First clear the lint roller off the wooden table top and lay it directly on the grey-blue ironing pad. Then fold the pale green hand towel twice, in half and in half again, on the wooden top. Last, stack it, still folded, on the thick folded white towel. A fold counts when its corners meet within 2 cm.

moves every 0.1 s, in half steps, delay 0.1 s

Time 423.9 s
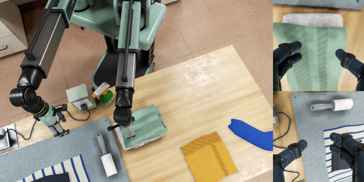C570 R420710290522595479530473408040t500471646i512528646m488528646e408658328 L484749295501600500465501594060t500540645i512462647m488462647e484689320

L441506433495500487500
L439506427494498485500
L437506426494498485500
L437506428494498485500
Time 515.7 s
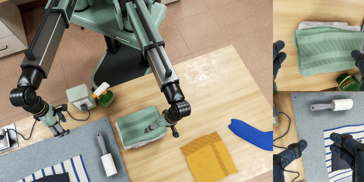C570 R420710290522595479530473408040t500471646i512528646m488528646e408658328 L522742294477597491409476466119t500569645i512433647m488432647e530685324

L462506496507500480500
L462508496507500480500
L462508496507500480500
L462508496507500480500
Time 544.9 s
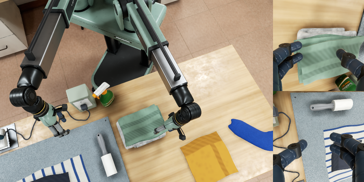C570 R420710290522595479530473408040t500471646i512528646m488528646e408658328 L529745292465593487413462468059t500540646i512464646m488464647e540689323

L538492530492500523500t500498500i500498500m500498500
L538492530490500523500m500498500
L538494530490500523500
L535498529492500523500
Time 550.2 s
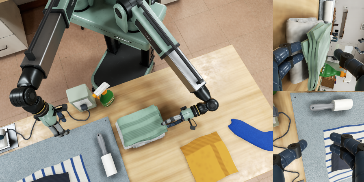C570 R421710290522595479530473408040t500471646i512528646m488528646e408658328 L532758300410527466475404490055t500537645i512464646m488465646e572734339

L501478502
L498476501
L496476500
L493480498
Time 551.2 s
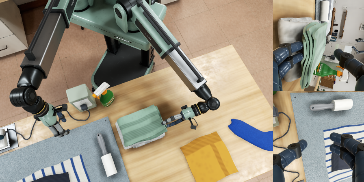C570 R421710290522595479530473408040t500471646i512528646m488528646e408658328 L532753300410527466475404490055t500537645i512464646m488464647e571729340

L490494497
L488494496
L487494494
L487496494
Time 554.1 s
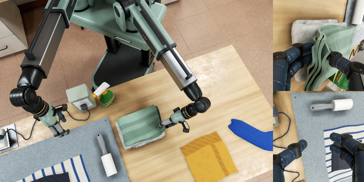C570 R420710290522595479530473408040t500471646i512528646m488528646e408658328 L527758298433570475434428476015t500516645i512484646m488485646e555711334

hold
Li500505499
hold
Li500504499
Li500505499
Lt500493498
hold
L500498500499500503500m500505498
L501498502497500510500i500505498
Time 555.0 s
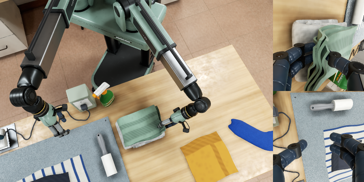C570 R421710290522595479530473408040t500471646i512528646m488528646e408658328 L527758298433570475434428476010t500514645i512487646m488487646e555711334

L503498503494500517500t500493497m500506498
L505498502491498525500
L505500502489498528500
L505500502488500530500
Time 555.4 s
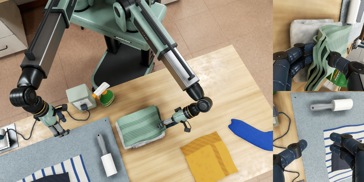C570 R421710290522595479530473408040t500471646i512528646m488528646e408658328 L528757298426561473443421479009t500514645i512487646m488488646e558715335

L505500502488500530500
L505500502486500531500
L505500502489500532500
L505500502489500532500
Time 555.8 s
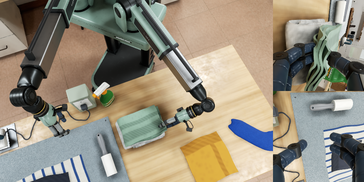C570 R420710290522595479530473408040t500471646i512528646m488528646e408658328 L528758298416545469458411485009t500515645i512488645m488488645e564723337

L505500502490500530500
L503498503490498523500
L503498503493498516500
L501498502
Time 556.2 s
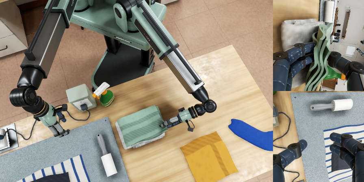C570 R421710290522595479530473408040t500471646i512528646m488528646e408658328 L529757299410529466473404490009t500515645i512488645m488489645e569732338

L498498501500500504500
L498498501
hold
hold
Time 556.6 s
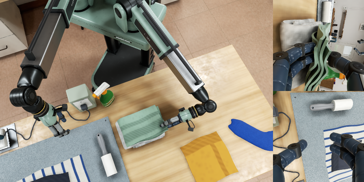C570 R421710290522595479530473408040t500471646i512528646m488528646e408658328 L529757299410526466476403490009t500515645i512488645m488489645e569734338

L491498499
L483498496
L477500492498500501500
L476500492
L476500492
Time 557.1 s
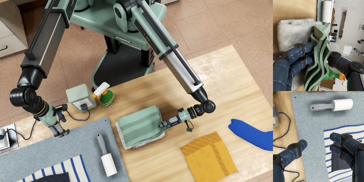C570 R421710290522595479530473408040t500471646i512528646m488528646e408658328 L527757298410526466476403491009t500515645i512488645m488489645e568734338

L478500494
L483500494
L488500496
hold
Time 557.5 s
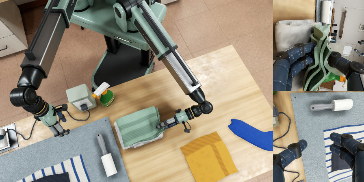C570 R421710290522595479530473408040t500471646i512528646m488528646e408658328 L525757297410526466476403491009t500515645i512488645m488489645e565734337

hold
hold
hold
R513500506499494503500t500488500i500512500m500512500 L496498501500502500500
R528502511498488505500t500476500i500524500m500524500 L496496500
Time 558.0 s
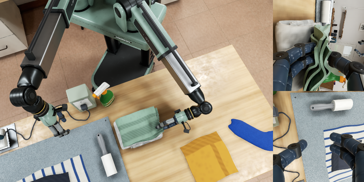C570 R421710290522595479530473408040t500471646i512528646m488528646e408658328 L524758296410526466476403491009t500515645i512488645m488490645e565734337

R552504518495478510500t500471500i500529500m500528500 L496494500
R569504527494470513500m500521500 L498492501
R586506533493464516500t500489499
R593508534492460518500
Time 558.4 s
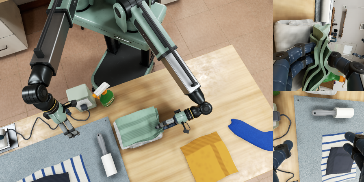C570 R430711294519596479543473414096t500443646i512556647m488555647e415658330 L524757296409526467476403491009t500515645i512488645m488489645e565733336

R598508537492458518500
R600508536492458518500
R598508537492458518500
R598508537492458518500
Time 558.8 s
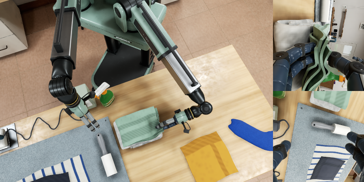C570 R447712299514597479566475429100t500441645i512558647m488558647e432659336 L524757296409526467476403491009t500515645i512488645m488489645e565733336

R598508537492458518500
R598508537492458518500
R598510537494458517500
R598512537494458517500
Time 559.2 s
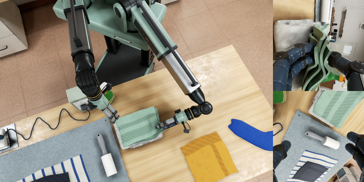C570 R464714306509597477584480449100t500441645i512558646m488558647e449661342 L524757296409526467476403491009t500515645i512488645m488489645e565733336

R595518534492458518500
R593522530492458518500
R590530527494456517500
R586538522496456517500
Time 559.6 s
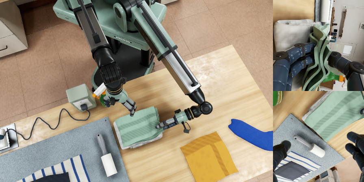C570 R480717311504597474595489472100t500441645i512558646m488558647e466663348 L524757296409526467476403491009t500515645i512488645m488489645e565733336

R583548519497456519500
R579552516497458519500
R578556512497458519500
R575560511496458517500
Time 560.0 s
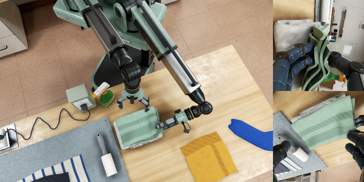C570 R495726314500596473600500498100t500441645i512558646m488558647e481670352 L524757296409526467476403491009t500515645i512488645m488489645e565733336

R575562511496458517500
R573560512496458517500
R564558509498460516500
R550554506497466514500
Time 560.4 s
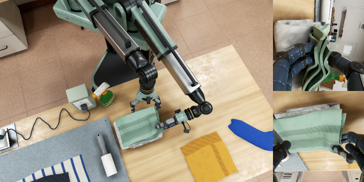C570 R508737316497595470597510522100t500441645i512558646m488558647e494679354 L524757296409526467476403491009t500515645i512488645m488489645e565733336

R531556503497478510500
R520556501
R508558499
R503556497
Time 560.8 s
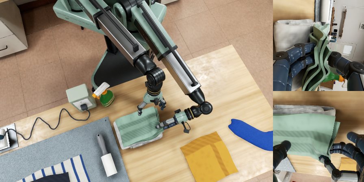C570 R514747316495595469593516534100t500441645i512558646m488558647e501688355 L524757297409526467476403491009t500515645i512488645m488489645e565733336

R497554497
R496546495
R495530498
hold
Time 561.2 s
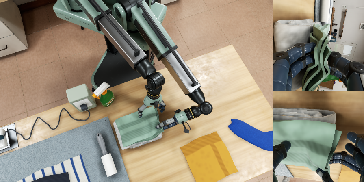C570 R514756315495595469593516534100t500441645i512558646m488558647e502696355 L524757297409526467476403491009t500515645i512488645m488489645e565733336

hold
hold
R496498500
R492498497502498499500 L497498499500498500500
R490498495
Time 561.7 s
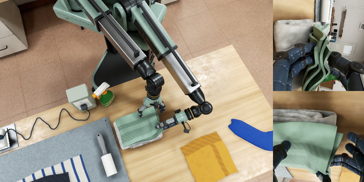C570 R514757315495595469593516534100t500441645i512558646m488558647e501698355 L524757297409526467476403491009t500515645i512488645m488489645e565733336

R487498494
R486498497 L496498501
R485498495 L494498500
R485498495 L493498498
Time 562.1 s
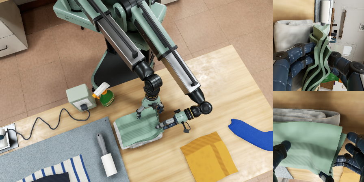C570 R512757314496595469592515535100t500441645i512558646m488558647e500698353 L524757296410526466476403491009t500515645i512488645m488489645e564733337

R484500493 L490498497
R483500494 L490498497
R483500496 L490498497
R486498497 L490498497
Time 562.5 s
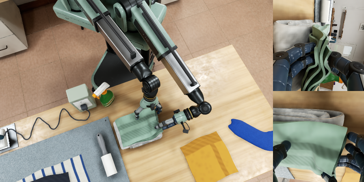C570 R510757313496595469592515535100t500441645i512558646m488558647e498698353 L523757296410526466476403491009t500515645i512488645m488489645e564733336

R488498498
R492498497 L493498498
hold
hold
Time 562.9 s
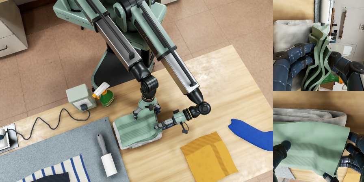C570 R508757313496595469592515535100t500441645i512558646m488558647e496698352 L522757296410526466476403491009t500515645i512488645m488489645e563733336

R498498501
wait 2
R510496505t500496500i500504500m500504500
R521492509498502501500 L497502499
R526478511m500504500
R521464509
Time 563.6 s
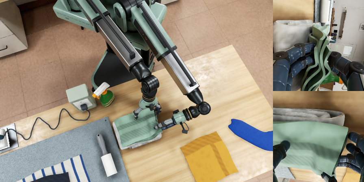C570 R510757313496595469592515535105t500438645i512561647m488560647e497698353 L522757296410526466476403491009t500515645i512488645m488489645e563733336

R507444502 L496500500
R493434492500500496500
R469444476503500486500
R445462459507500474500 L496500500500502500500
